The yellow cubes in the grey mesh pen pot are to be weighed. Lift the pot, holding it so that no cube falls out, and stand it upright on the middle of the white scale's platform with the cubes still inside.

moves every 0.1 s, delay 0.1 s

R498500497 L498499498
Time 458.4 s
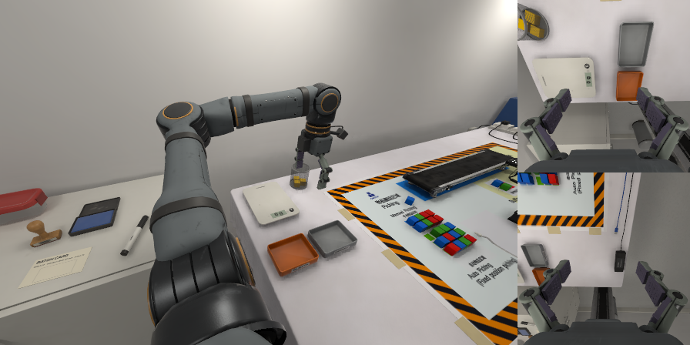C535 R627557280500600500538500407106e572526225 L538585369500600500538500407106e460537346

L499499499
L499499500501499500500
L499500503501497499500
L500502505502495499500
L500503508502494498500
L501504511503492498500
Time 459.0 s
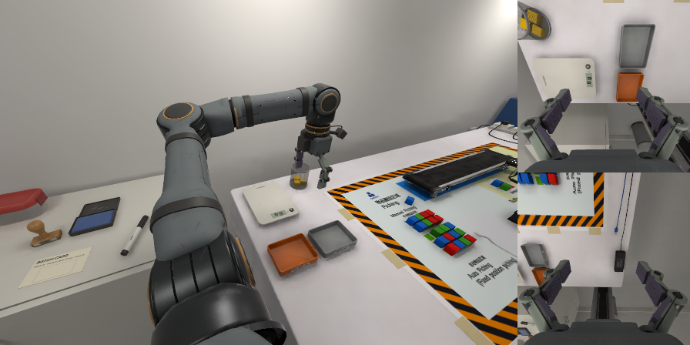C534 R627557280500600500538500407106e572526225 L538585371501600501541501409106e461538346

L501504513504490497500
L502505515505488497500
L502506517506486497500
L502507520506485497500
L502508522507483496500
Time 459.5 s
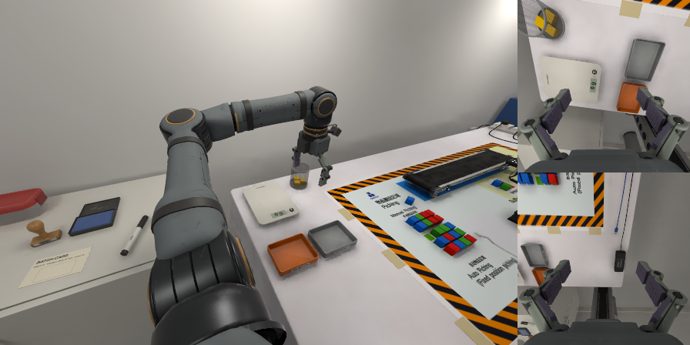C534 R627559282500600500537500407106e572528227 L540590380504600508556504417106e461543349

L503508524507482495500
L504508526508481495500
L504508527508481495500
L504508528508481495500
L503508529508480495500
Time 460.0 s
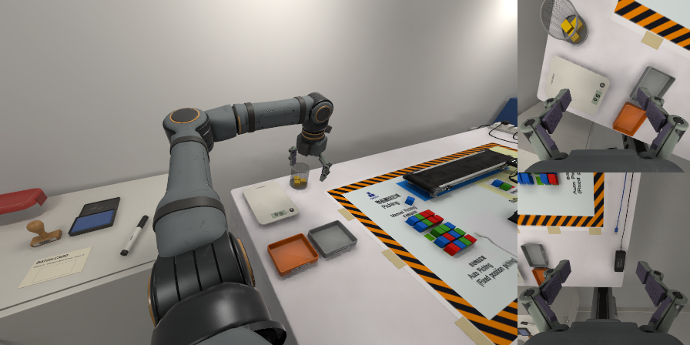C534 R627559281500600500537500407106e572528227 L542594391506598519577507436106e463540349

L503508529508480495500
L504508528508480495500
L504508526508480495500
L505508525508481495500
L504508524508482495500
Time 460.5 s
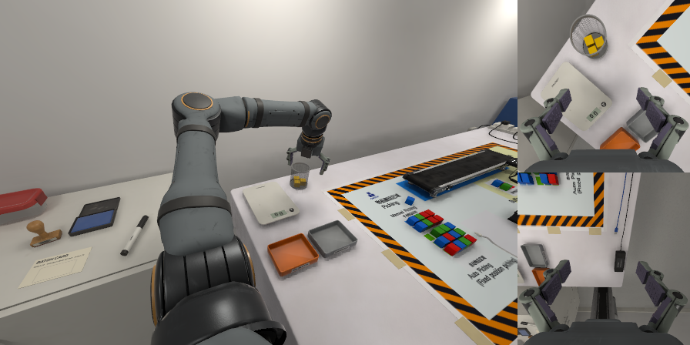C534 R627559282500600500537500407106e572528227 L544599404505595531593507463106e470532348

L504508524508483495500
L503507523507483495500
L502506521507485496500
L502505518506487497500
L502504515505488497500
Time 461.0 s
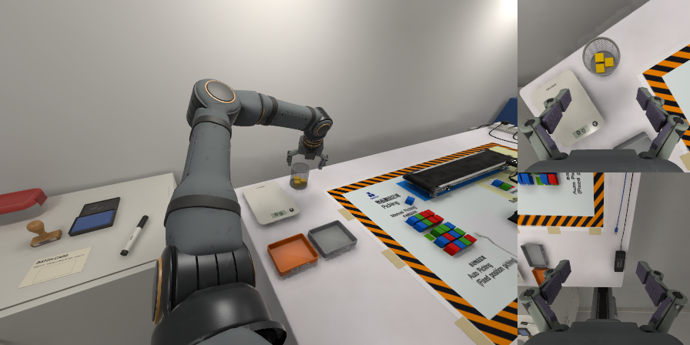C534 R627559282500600500537500407106e572528227 L546603415502591542599503488106e480528348

L502503512504490497500
L501502509504492498500
L501501507503494498500
L500500504502496499500
L500500502
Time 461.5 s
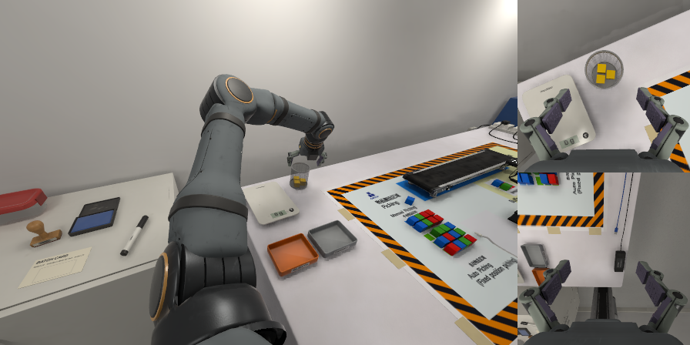C534 R627559282500600500537500407106e571528227 L547605420499589546600501502106e486527347

L499499500
hold
hold
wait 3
L498497497
hold
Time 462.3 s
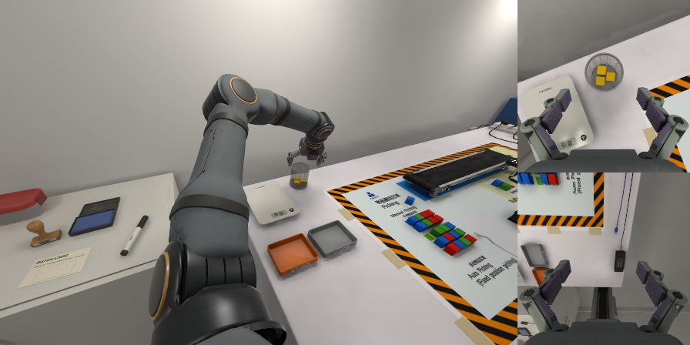C534 R627559282500600500537500407105e572528227 L547605421498588547600500503106e486527347

hold
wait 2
L499500499
L499503501
L499508504
L499513507
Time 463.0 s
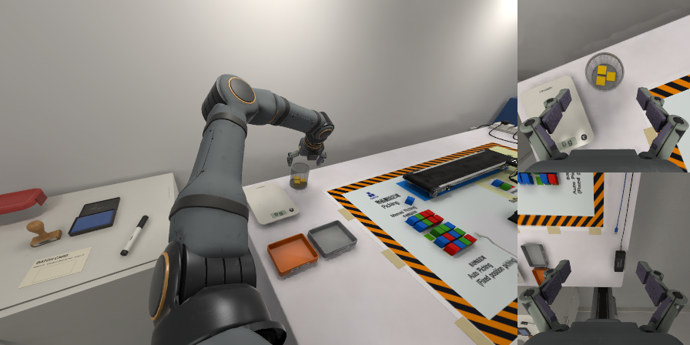C535 R627557280500600500538500407106e572526225 L546603419498588547600500503106e486525345

L499518510
L500521512
L500524514
L500525515501499499500
L499525515
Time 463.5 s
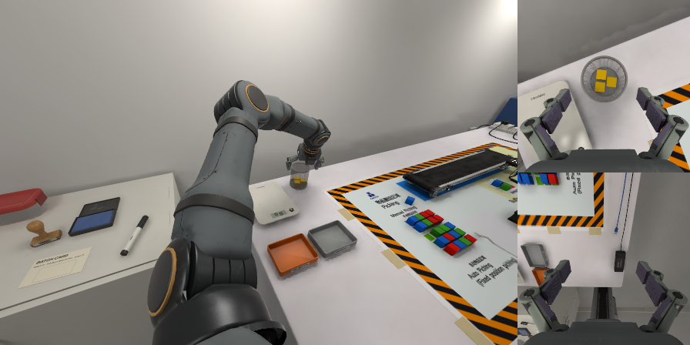C534 R627559282500600500537500407106e572528227 L547615426498588547600501503106e494531348

L499524513
L499521512
L499518510
L500512508
L499508505
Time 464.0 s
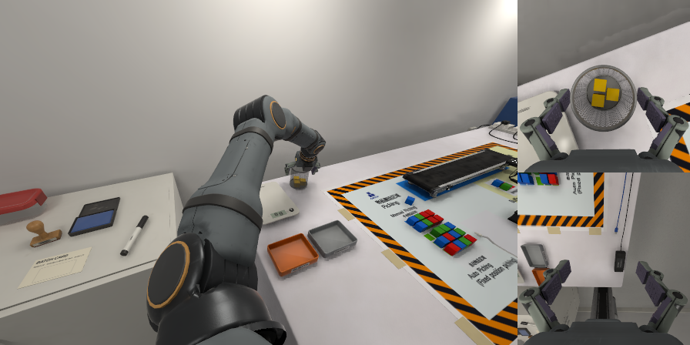C534 R627559282500600500537500407106e571528227 L547625433498588547600500504106e502538349

hold
hold
hold
L499498498500500500460
L499498498500500500460
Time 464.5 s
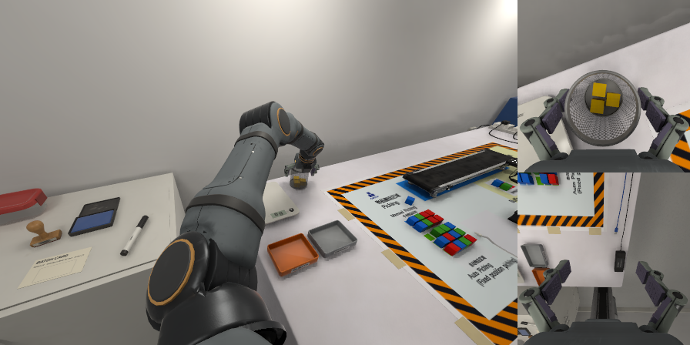C534 R627559281500600500537500407106e571528227 L547627434499588547600500504106e503539349

L499498498500500500460
L499498498500500500460
L499498498500500500460
L499499498500500500460
L499499498500500500490
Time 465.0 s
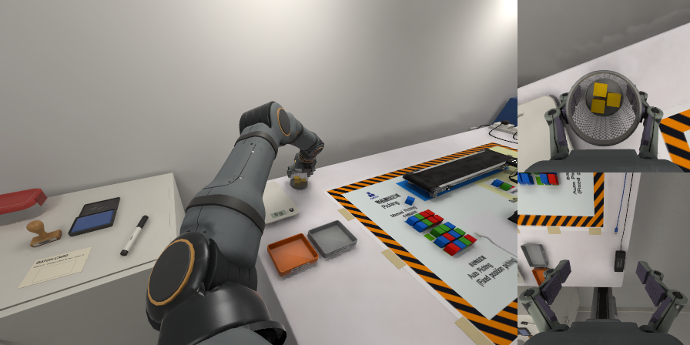C534 R627559281500600500537500407106e571528227 L547627434498588547600500504078e503539349

L499499498500500500490
L499499498500500500490
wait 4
L499497498
L499494498
L499490498
L498486498
L497482497500499500500
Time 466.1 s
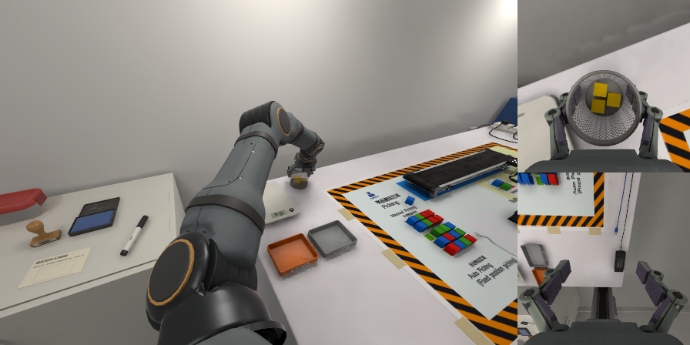C534 R627559282500600500537500407106e571528227 L547625434498588547600500504077e502538349

L496479496500497500500
L494478495500495500500
L492478494500493500500
L489478491500491500500
L487479489500489500500
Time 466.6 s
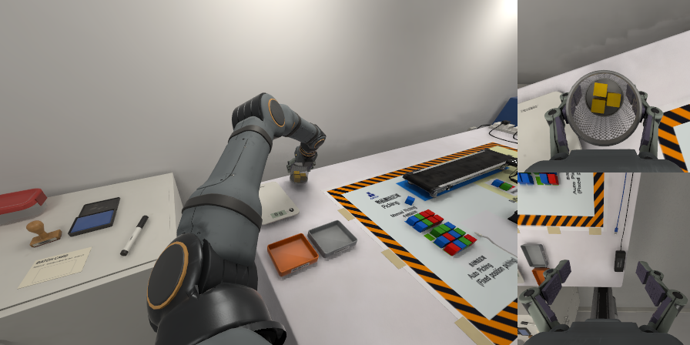C534 R627559281500600500537500407105e571528227 L545617433496588547600500510077e498534348

L486481486501487500500
L484483485500485500500
L483487484500484500500
L481491483500482501500
L479496482500480501500
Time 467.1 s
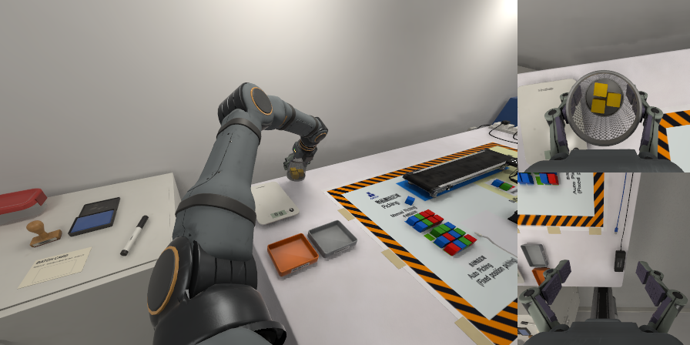C534 R627559281500600500537500407106e572528227 L539611427487588545595499530077e492530348

L478499481500479500500
L478499480500478500500
L477498479500478500500
L476498479499477501500
L476498478499477501500
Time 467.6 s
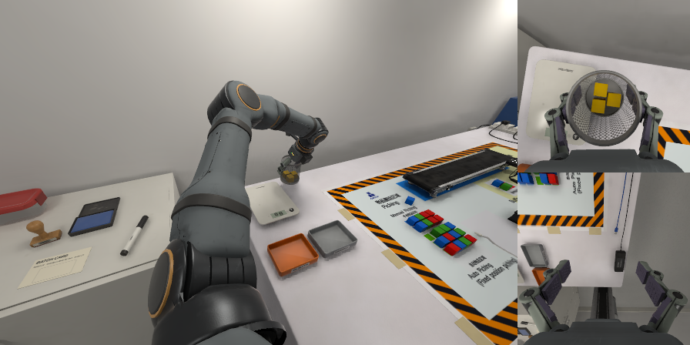C534 R627559281500600500537500407106e572528227 L530611420473588539581499558077e486530349

L477499479500477501500
L477499479500477500500
L477499479500477500500
L478499479499478500500
L479499480500479501500
